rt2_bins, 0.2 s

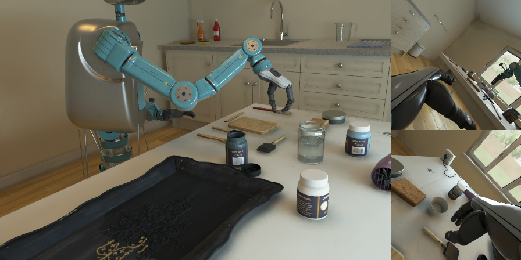R 652 -338 889, -1 0 -100, 71 -70 -1, 25, tips 15 27 125, 21 66 126, 4 67 125. L 313 91 751, 26 -96 0, -96 -26 -1, 96, tips 15 12 123, 21 -106 124, 4 -106 125. Camera 311 -1422 1220, 4 94 -34, 100 -7 -7

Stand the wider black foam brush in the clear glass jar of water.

0 128 128 114 128 128 128 189 128 128 128 128 128 128 128 128 128 128 128 114 128 128 128 0 128 128 128 128 128 128 128 128 128
